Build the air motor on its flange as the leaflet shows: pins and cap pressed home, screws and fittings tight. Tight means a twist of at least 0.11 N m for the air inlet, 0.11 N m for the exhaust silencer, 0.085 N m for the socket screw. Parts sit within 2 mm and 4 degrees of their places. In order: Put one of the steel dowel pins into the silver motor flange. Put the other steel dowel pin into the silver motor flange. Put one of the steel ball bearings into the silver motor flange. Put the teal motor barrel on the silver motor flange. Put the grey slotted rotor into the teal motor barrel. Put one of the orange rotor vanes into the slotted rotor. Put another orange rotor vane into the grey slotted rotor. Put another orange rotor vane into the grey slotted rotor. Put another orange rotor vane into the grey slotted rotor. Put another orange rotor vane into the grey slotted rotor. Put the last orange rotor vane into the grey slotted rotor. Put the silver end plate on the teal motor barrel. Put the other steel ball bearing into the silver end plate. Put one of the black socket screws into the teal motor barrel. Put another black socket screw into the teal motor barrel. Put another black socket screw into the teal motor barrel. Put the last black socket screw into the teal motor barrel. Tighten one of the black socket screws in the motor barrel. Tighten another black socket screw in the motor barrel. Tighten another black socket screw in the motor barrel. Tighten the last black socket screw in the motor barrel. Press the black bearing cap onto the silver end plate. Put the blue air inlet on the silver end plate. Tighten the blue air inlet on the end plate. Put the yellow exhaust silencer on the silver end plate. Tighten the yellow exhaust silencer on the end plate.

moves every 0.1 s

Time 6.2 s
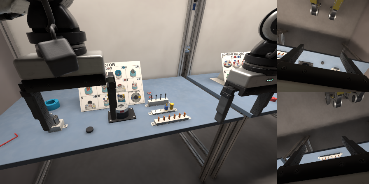C528 R566555314500600500403500476110e619512267 L472543297500600500403500476110e407507272 E486528

hold
L495500498e495498495
L487501496e488494488
L478501493
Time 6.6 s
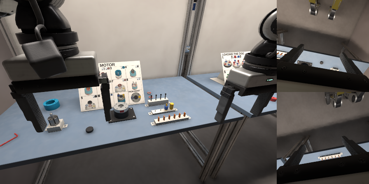C528 R566554314500600500403500476110e619512266 L468543296500600500403500476110e404506270 E486528

L473501490e477502482
L468503489
L463504488
L460504488
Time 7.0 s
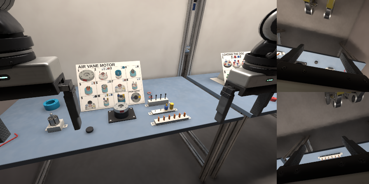C528 R566554314500600500403500476110e619512267 L453544291500600500403500476110e393509261 E486528

L458504487e472506466
L456504485e473504459
L453503484
L452503485
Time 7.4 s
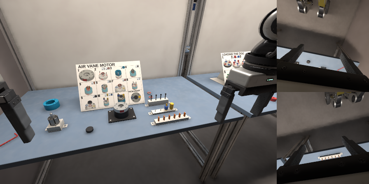C528 R566554314500600500403500476110e619512267 L433546285501600500403501476110e380513245 E486528

L452503486
L455502488e485515465
L459502490
L464502491
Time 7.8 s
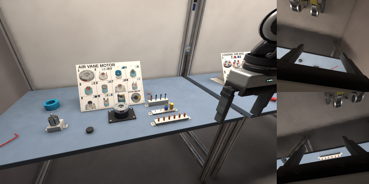C528 R566555314500600500403500476110e619512267 L414547280501600500403501476110e373521229 E486528

L467503491
L472502491
L476501493
L485500496
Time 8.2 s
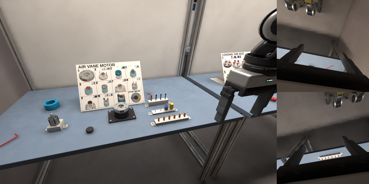C528 R566555314500600500403500476110e619512267 L402548276501600500403501476110e371526220 E486528

L494500498
hold
hold
E502503
E510521
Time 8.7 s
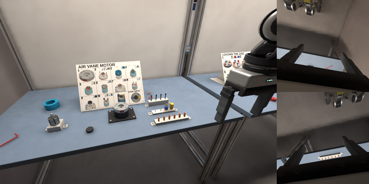C528 R566555314500600500403500476110e619512266 L402548276500600500403500476110e371526220 E486528

E525551
E539581
E547596
E544590
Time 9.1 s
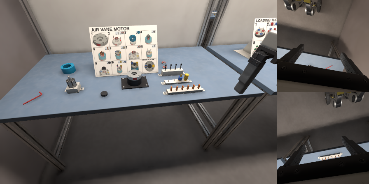C541 R575552308500600500401500487110e622510255 L408545289500600500401500487110e371524237 E494544

E531564
hold
hold
hold
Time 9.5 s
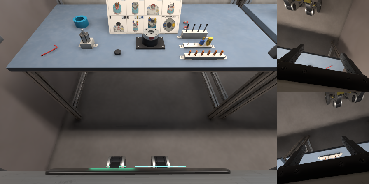C557 R586542300500600500400500499110e627500242 L418536301500600500400500499110e375514253 E500557

hold
hold
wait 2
B504500500
B512500500
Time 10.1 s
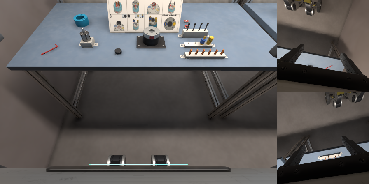C557 R587542301500600500400500499110e627500242 L418535302500600500400500499110e375514254 E500557

B523500500
B534500500
B544500500
B552500500
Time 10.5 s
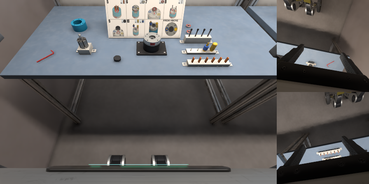C557 R590547302500600500400500500110e630505241 L422540304500600500400500499110e379519253 E500557

B558500500
B562500500
B564500501
B565500501
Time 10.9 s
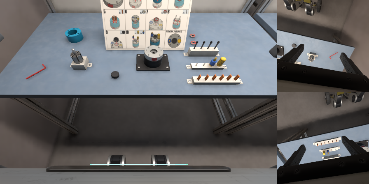C558 R584545306500600500400500499110e624503243 L415538307500600500400500499110e372517256 E500557

B565500500
B562500500
B557500500
B550500500
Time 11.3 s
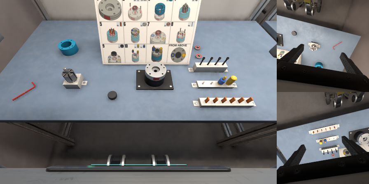C557 R587545304500600500400500500110e627503242 L418539306500600500400500499110e375517255 E500557

B542500500
B533500500
B523500500
B512500500
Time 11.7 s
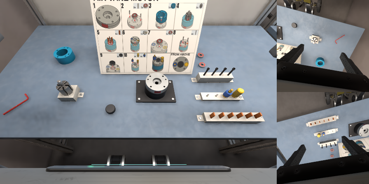C558 R585545303500600500400500499110e626503244 L417538304500600500400500499110e374517255 E500557

hold
hold
hold
hold
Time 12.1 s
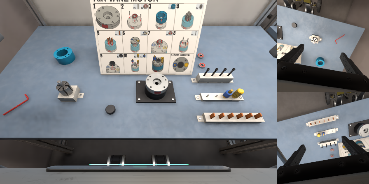C557 R585545303500600500400500499110e626503244 L417538304500600500400500499110e374517256 E500557

hold
hold
R501501500500501500500
R502502500500503500500
R504503499500505501500
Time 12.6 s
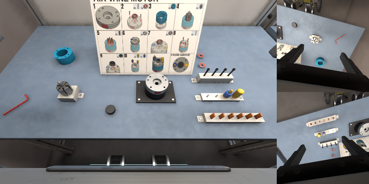C558 R586546303500600500400500502110e626503244 L417538303500600500400500499110e374517256 E500557

R505504499500507501500e502504495
R506505500501510502500e501503493
R506506499501512502500
R507508499500513502500e503509494
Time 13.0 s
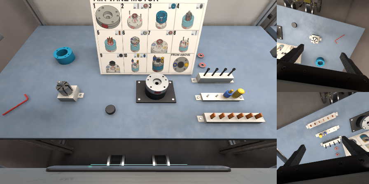C558 R589548302497600501402497518110e627506242 L417538303500600500400500499110e374517256 E500557

R507510499500514503500e503508493
R506512500500515503500
R505514500499516503500e504513495
R504515500499517504500e503513494
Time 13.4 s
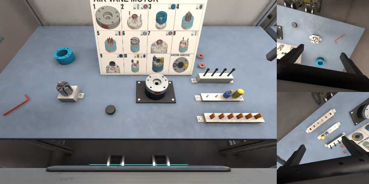C558 R591554302492600501409492541110e629511239 L417539303500600500400500499110e374517256 E500557

R503515501499518504500
R500517501498518505500
R498519502498518505500e503518499
R495519504498517504500e503521503
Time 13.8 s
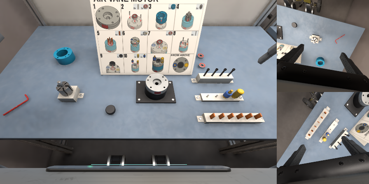C558 R591562303485599502424487564110e630518238 L417538303500600500400500499110e374517256 E500557

R492519505497517504500e502520506
R489519505496516504500
R487518506497515504500
R485518506497515503500e500514511
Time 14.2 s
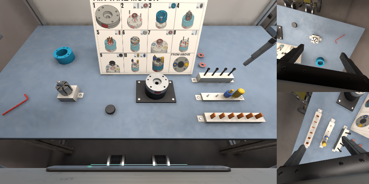C558 R586569306480598501443487581110e630526241 L417538303500600500400500499110e374516256 E500557

R484517506496514502500e499511514 Le500497498
R483516507496513501500e499510517
R482515508496513500500e498508519
R482513507496512499500e498505519
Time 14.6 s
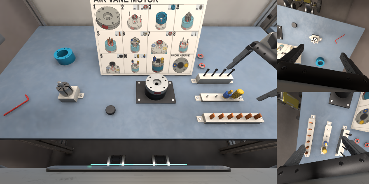C558 R578577309479598499461493592110e629532248 L417539303500600500400500499110e374517255 E500557

R484511507497511498500e497501518
R485511506497510498500e496500519
R487510505498509497500e496498517
R489508505498509496500e496496517
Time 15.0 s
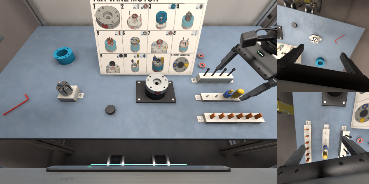C558 R572581311483599498475498597110e628532256 L417538303500600500400500499110e374517256 E500557

R490506505498509495500e496494517
R493506505499509495500e496493514
R495505504500508495500e497493512
R497504503500507495500e497492511
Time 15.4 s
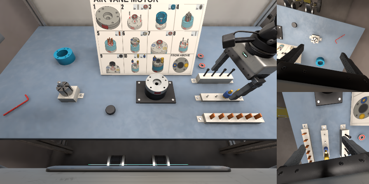C557 R569584313491600498488501599110e626529263 L417539303500600500400500499110e374517256 E500557

R498504503500506495500e496492509 Le500501500
R499503503501506495500
R500502503501505496500e497493506
R501501502500504497500
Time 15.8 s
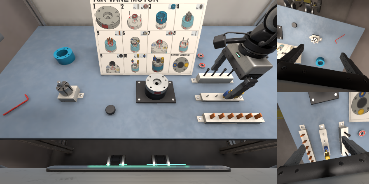C558 R569585315497600499496500600110e624526266 L417538303500600500400500499110e374517256 E500557

R501501502500503497500e498493504
R501501501500502498500
hold
R500500500500501500500
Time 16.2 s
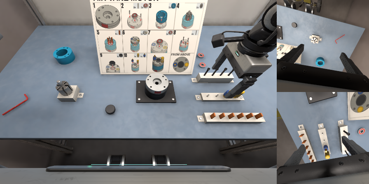C558 R569584315500600500499500600110e624523268 L417538303500600500400500499110e374516256 E500557

hold
R500500500
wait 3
R500502500500500500494
R500504500500500500478
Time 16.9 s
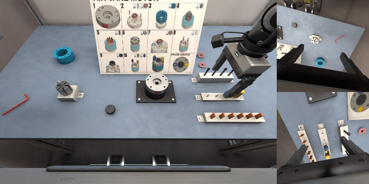C558 R569585315500600500499500600090e624523268 L417538303500600500400500499110e374516256 E500557

R500507500
R500511499500500500472
R500516500
R499519500500500500470
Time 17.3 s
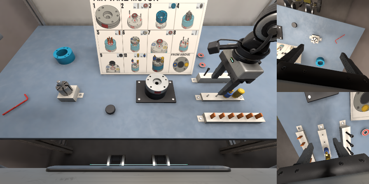C558 R569591315500600500499500600045e623525268 L417538303500600500400500499110e374516256 E500557

R499521500
R499522500501500500487
R499522500
R499521500500500500500
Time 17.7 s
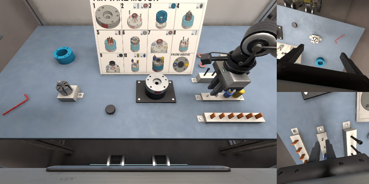C558 R569600315500600500499500600018e623528270 L417538303500600500400500499110e374516256 E500557

R499518500e497502506
R499514499
R500508499
R500505499500500500503
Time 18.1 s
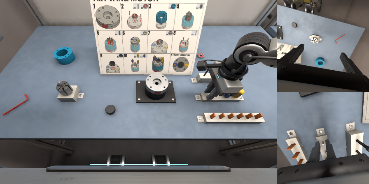C558 R568606315500600500499500600018e622529271 L417538303500600500400500499110e374517256 E500557

hold
R500501500500500500495
hold
hold
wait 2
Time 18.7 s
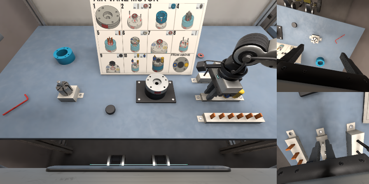C558 R568606315500600500499500600016e622529271 L417538303500600500400500499110e374517256 E500557

R501501500500500500494
R502502500
hold
R500501500
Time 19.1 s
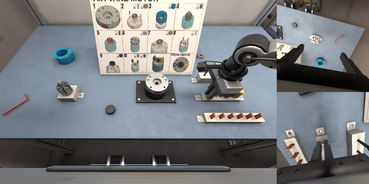C558 R569607315500600500499500600010e622530271 L417538303500600500400500499110e374517256 E500557

R500501500500500500491
hold
hold
R500500500
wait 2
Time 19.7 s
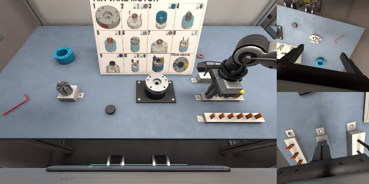C558 R569607315500600500499500600004e622530271 L417538303500600500400500499110e374517256 E500557

R500497500
R500492500
R500485500
R500478500
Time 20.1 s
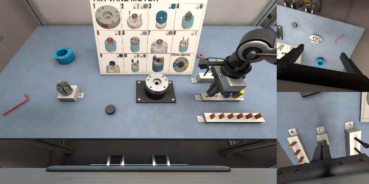C558 R569602314500600500499500600004e622529270 L417538303500600500400500499110e374517256 E500557

R498470500
R494466501
R482470504
R470477506
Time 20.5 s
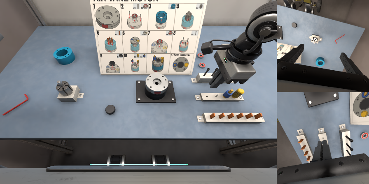C557 R563589316500600500499500600004e622525271 L417538303500600500400500499110e374517256 E500557

R463486507e479489532
R460493507
R459496507
R458498506
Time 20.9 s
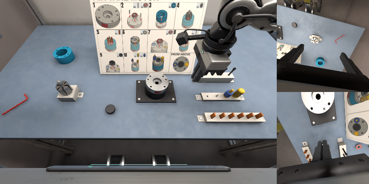C558 R546585318500600500499500600004e612521285 L417537303500600500400500499110e374516256 E500557

R458498507
R458498509
R458498509
R459499508
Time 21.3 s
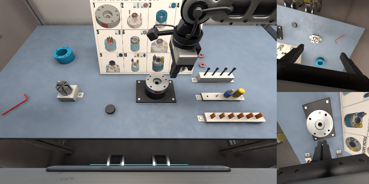C558 R527584322500600499499501600004e597520298 L417537303500600500400500499110e374516256 E500557

R460500508
R462503508
R469507505
R477510502
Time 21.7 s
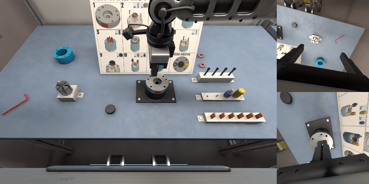C558 R512586324500600500499500600004e582521306 L417537303500600500400500499110e374516256 E500557

R486508500e487501505
R492505500
R496502500
hold
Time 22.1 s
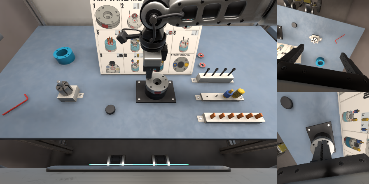C558 R509589324500600500499500600004e578522307 L417538303500600500400500499110e374516256 E500557

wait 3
R500501499
hold
R500501499
hold
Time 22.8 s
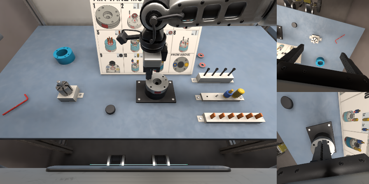C558 R509589324500600500499500600004e578522307 L417538303500600500400500499110e374516256 E500557

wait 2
R500502499
R500503499
R500504500
R500504500
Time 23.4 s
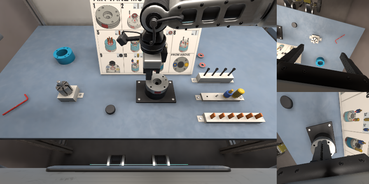C558 R509590323500600500499500600004e578523307 L417538303500600500400500499110e374516256 E500557

R500504500
R500504500
hold
hold
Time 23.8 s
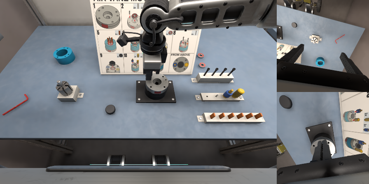C557 R509591324500600500499500600004e578523307 L417538304500600500400500499110e374516256 E500557

hold
R499502499
R500503499
R500503499
R500504499
R500505499
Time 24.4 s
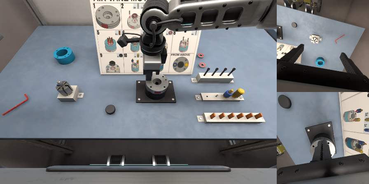C557 R509591324500600500499500600004e578524307 L417538303500600500400500499110e374516256 E500557

R500506499500500500500
R500507500
R500507500
R500508500500500499500
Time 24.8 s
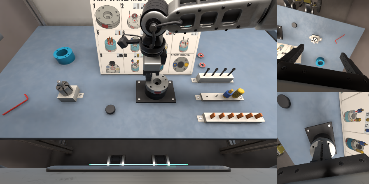C557 R509592324500600501499499600004e578524308 L417538304500600500400500499110e374516256 E500557

R501508500
R501508500
R501510500
hold
